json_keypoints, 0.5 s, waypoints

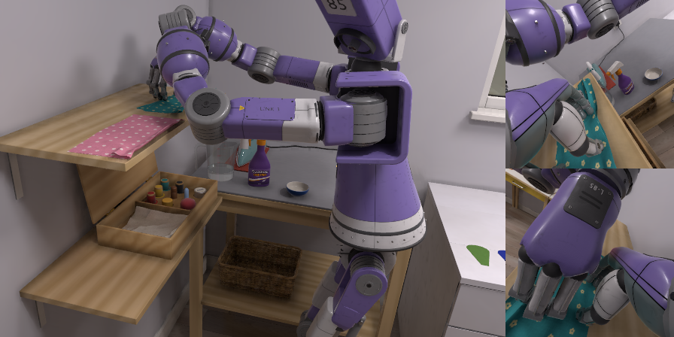R 542 -48 388, -4 0 -100, 17 99 -1, 47, tips 15 16 125, 21 78 125, 4 78 126, -12 78 122. L 466 -47 388, 4 0 -100, 2 100 0, 46, tips 15 -16 124, 21 -77 125, 4 -77 125, -12 -78 122. Base. Camera 38 1045 676, 20 -90 -40, -97 -24 6
{"right": {"points": [547.0, -47.7, 507.5, 536.5, -81.3, 388.0, 547.8, -15.2, 387.2], "thumb": [14.9, 15.9, 124.5], "index": [21.0, 78.0, 125.2], "middle": [3.7, 78.0, 125.6], "ring": [-12.2, 78.0, 121.8]}, "left": {"points": [460.9, -46.6, 508.2, 466.5, -13.5, 388.3, 465.3, -79.7, 388.3], "thumb": [14.8, -16.3, 124.2], "index": [20.8, -77.5, 125.4], "middle": [3.6, -77.4, 125.2], "ring": [-12.4, -78.1, 121.5]}, "base": [0.0, 0.0, 0.000]}

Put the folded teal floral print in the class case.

{"right": {"points": [546.6, -47.0, 502.8, 536.1, -80.8, 383.3, 547.5, -14.5, 382.5], "thumb": [15.1, 16.4, 124.5], "index": [21.0, 78.1, 125.2], "middle": [3.8, 77.6, 125.5], "ring": [-12.1, 77.6, 121.8]}, "left": {"points": [461.3, -46.7, 502.3, 466.9, -13.5, 382.4, 465.7, -79.8, 382.4], "thumb": [14.9, -16.1, 124.2], "index": [20.9, -77.5, 125.4], "middle": [3.6, -77.5, 125.1], "ring": [-12.4, -78.0, 121.5]}, "base": [-0.1, 0.0, 0.000]}
